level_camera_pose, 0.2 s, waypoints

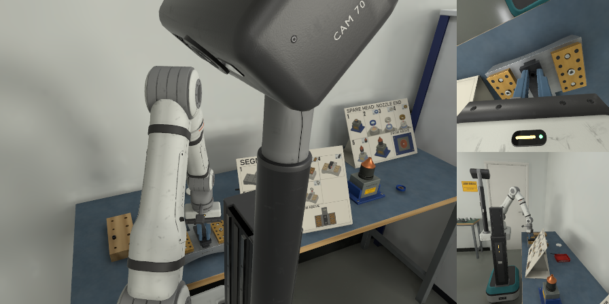R -82 726 768, 0 100 1, -100 0 -9, 14. Base. Camera 806, 0 47 88, 100 0 0
R479682442500600501400500491014 B500500500

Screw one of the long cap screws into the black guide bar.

R479681442501600501400501490022
